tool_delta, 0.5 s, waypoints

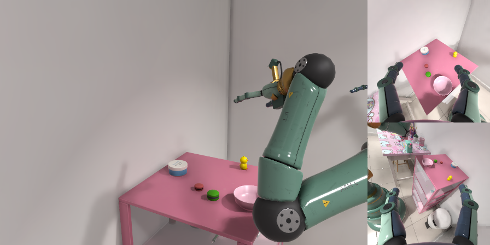R 542 187 860, -83 42 -37, -51 -31 80, 83, tips 0 -50 96, 0 49 97. L 155 147 654, -41 47 78, 91 21 35, 76, tips 0 44 97, 0 -43 97. Camera 436, -1 28 96, 100 2 0

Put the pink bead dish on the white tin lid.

R500500500500500500500 L394515588485486492469t500484500i500517500
